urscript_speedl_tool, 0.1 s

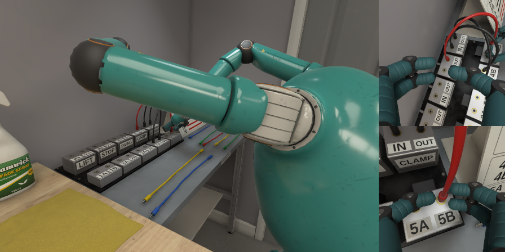R -79 349 956, -44 70 57, 71 -13 69, 16, tips 0 -17 130, 12 17 131, -12 16 131. L -228 163 859, -3 70 72, 94 27 -22, 16, tips 0 17 130, 12 -16 131, -12 -17 131. Base. Camera 1262, 1 33 94, 100 -3 0

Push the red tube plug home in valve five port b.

speedl(in_tool([0.011, 0.000, 0.001, -0.02, 0.02, -0.60]), a=5) # right
rq_move(227) # right
set_thumb([0.000, 0.035, 0.000]) # right
set_index([0.000, -0.020, 0.000]) # right
set_middle([0.000, -0.021, 0.000]) # right
speedl(in_tool([0.000, 0.000, 0.000, 0.00, 0.00, 0.00]), a=5) # left
rq_move(223) # left
set_thumb([0.000, 0.000, 0.000]) # left
set_index([0.000, 0.000, 0.000]) # left
set_middle([0.000, 0.000, 0.000]) # left
set_base([0.000, 0.000, 0.00])
